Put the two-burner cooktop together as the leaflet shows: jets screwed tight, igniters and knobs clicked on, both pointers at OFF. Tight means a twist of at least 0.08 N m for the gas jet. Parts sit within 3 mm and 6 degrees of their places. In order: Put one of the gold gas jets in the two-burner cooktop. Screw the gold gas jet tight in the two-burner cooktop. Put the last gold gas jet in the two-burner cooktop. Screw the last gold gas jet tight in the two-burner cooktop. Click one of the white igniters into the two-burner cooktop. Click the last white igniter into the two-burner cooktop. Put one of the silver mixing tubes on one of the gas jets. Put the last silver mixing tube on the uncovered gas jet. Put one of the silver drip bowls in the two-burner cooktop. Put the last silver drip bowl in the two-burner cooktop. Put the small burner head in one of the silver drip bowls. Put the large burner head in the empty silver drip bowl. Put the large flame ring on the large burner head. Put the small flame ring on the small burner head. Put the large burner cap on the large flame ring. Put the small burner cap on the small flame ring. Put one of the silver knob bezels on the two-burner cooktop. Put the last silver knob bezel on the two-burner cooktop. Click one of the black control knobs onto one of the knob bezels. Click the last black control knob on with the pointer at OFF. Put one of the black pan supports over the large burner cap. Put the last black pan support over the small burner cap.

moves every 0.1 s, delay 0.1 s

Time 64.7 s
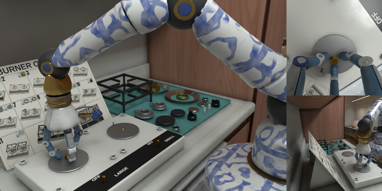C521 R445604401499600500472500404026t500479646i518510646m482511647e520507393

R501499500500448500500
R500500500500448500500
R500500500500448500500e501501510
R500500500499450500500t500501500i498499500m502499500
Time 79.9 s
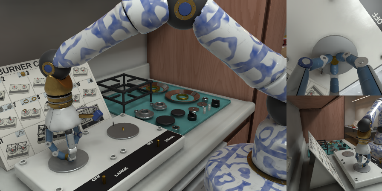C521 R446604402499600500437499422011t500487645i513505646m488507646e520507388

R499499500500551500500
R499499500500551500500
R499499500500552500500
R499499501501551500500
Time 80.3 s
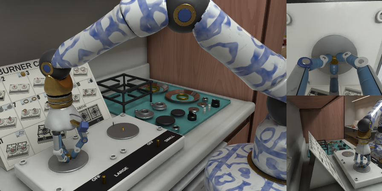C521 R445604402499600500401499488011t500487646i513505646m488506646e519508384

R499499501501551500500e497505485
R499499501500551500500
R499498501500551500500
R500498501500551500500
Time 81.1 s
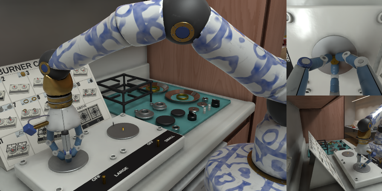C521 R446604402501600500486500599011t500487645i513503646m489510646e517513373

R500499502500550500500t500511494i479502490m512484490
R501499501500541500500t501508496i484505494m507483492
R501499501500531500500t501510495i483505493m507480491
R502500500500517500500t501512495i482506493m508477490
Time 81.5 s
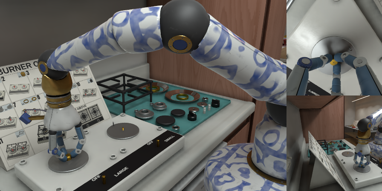C521 R446604403501600500551500586011t500486645i511502645m491513646e516515370

R502500499500506500500t501514493i482502492m510476488
Rt501515492i488494493
Ri498490497
Rt500513494i499495499m511485491
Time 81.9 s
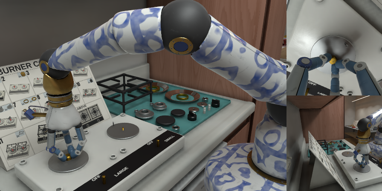C521 R447603403501600500559500580011t500484647i499511642m490509646e517515369

Rt500505498i500498500m504494497
Rt500500499i500501500m499500500
Rt500499500i500501500m499500500
Rt500498500i501501500m498500500
R500501499t500498500i502500500m498500500
Rt500495500i507501501m496501500
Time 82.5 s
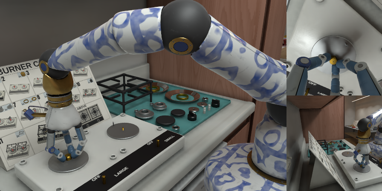C521 R447604403501600500559500581016t500482647i500514642m488511646e517515369

Rt500497500i514500503m495501500
Rt500498500i517501504m496500500
Ri516497503
Ri507497502m498499500
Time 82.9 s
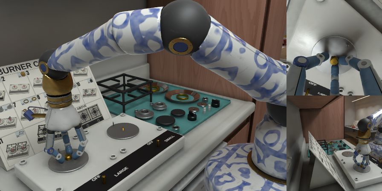C521 R447604403501600500559500581025t500479647i515514645m483511646e516515369

Ri502497501
R501500499t500502500m501499500
Rt500505500i496497500m504498500
Rt500505500i496498500
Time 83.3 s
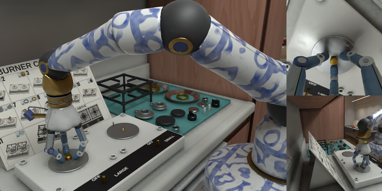C521 R447604402501600500559500581026t500480647i519511647m482510646e517515369

Rt500505500i496498500m504498500
Rt500505500i496498500m504498500
Rt500505500i496498500m504498500
Rt500500499i496497500m499500500
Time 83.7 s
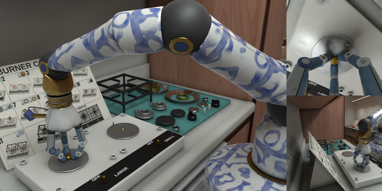C521 R447604402501600500559500581015t500485647i514508647m486508647e517515369

Rt500503499i497498499m503498499
Rt500509496i491495495m510494495
Rt500515493i485492490m518490490
Rt500513494i487493492m515492492
R500500501500503500500t500511494m514492492
R500500501500518500500i488493493
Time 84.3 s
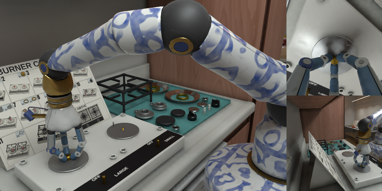C521 R447604402501600500559500580012t500487647i512507646m487508647e517515369

R500500500500534500500t500512494i487493492m514491491e498508491
R500500500500535500500t500513493i484493491m516490490
R500500501500527500500t500514492i481494489m516488489
R500500502500516500500t500515492i478495488m515485489
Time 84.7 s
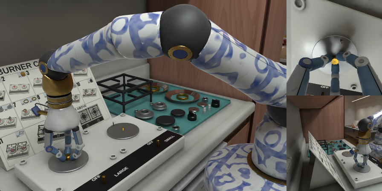C521 R447604402501600499587500548012t500487646i515504646m490510646e516518366

Rm514484489
R501499501i478497489m513483489
hold
R501499501501502500500i477498489m513482489
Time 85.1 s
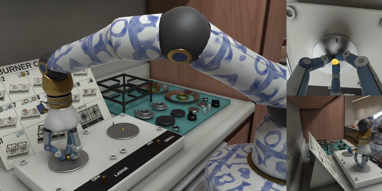C521 R447604402501600499592500540012t500488646i514503646m490510646e516518366

R501499501500511500500
R501500501500520500500i477499489m512481489
R501500500500521499500
R501500499500517500500i479499490m512480488
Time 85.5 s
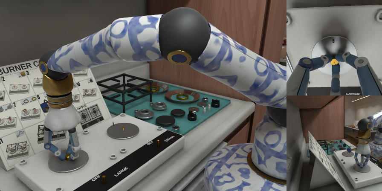C521 R447604402500600499598500522011t500487646i513504645m490510646e516519365

R500500499500509500500
Rm511478488
hold
Rt501515492i478500489m511477488
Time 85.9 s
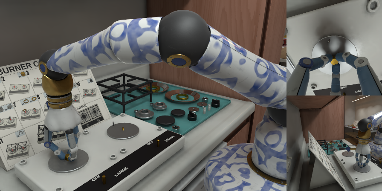C521 R447604402500600499599500510011t500487646i513505646m490510646e516519364

R501500500500501500500t501512494i483498492m510482491
R501499500t500505498i493500497m504494497
Rt500499500i501500500m499500500
Ri501501500m499500500
R500498500t500499500i501502500m498500500
Rt500498500i501502500m497500500
R500497501t500495500i503504500m495502500
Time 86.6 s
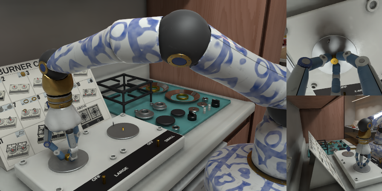C521 R447603402501600499600499510016t500485647i516505646m489512646e516519364

R501492501t500491499i506506500m490502500
R501486500m492501500
R500484500t500495500
R500485500i501502500
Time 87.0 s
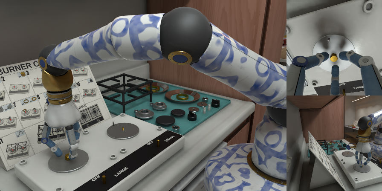C521 R447599402501600499600500510031t500476646i521511646m480513646e517517365

R501491501
Rm499499500
R500499500
hold
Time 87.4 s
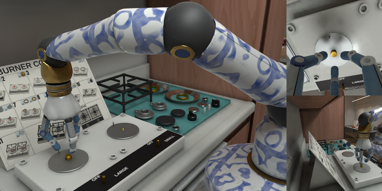C521 R447596402501600499600499510033t500475647i521512646m479512646e517516365

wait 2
B500498500
B500491500
B500479500
B500468500
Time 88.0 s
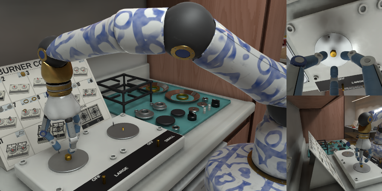C521 R449596403501600500600499510033t500475647i521512646m479512646e520516368

B500458500
B500451500
B501445500
B501441500
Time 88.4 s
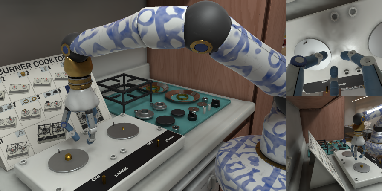C521 R461596418501600499600499510033t500475647i521512646m479512646e534516384

B500441501
B500443501
B500446500
B500451500
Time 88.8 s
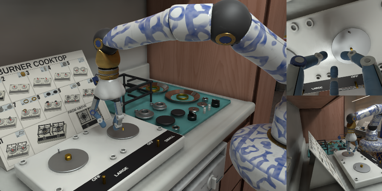C521 R478596437501600499600499510033t500475647i521512646m479512646e550516403

B500460500
B500470500
B500481500
hold
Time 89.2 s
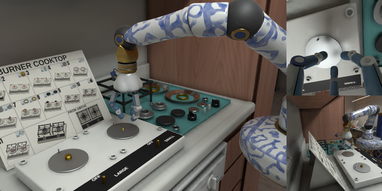C521 R488596450500600499600500510033t500475647i521512646m479512646e558516413

hold
R499498499t500501500
R501487501500500501500
R501475504500501503500t500508497i491495496m509495496
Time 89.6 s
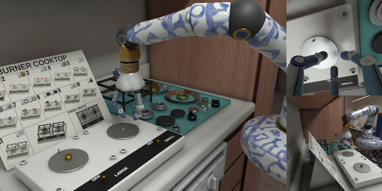C521 R488595450501600499600500510033t500475647i521512646m479512646e559515414

R502468513500501504500t500502500i499500501m501500501
R503468526500501505500t500504499i495497499m504498499
R502480542500502507500t500513495i485491493m515492493
R502494551500503508500t500501500i498499500m502499500
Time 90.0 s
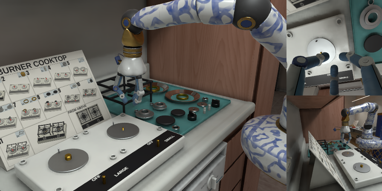C521 R489582458493600499599507508023t500480645i516509645m483510645e563509419

R502499555500503509500t500495502i505503503m495502503
R503499554500502509500
R504500554501502510500m495503502e498497524
R503502553501503511500
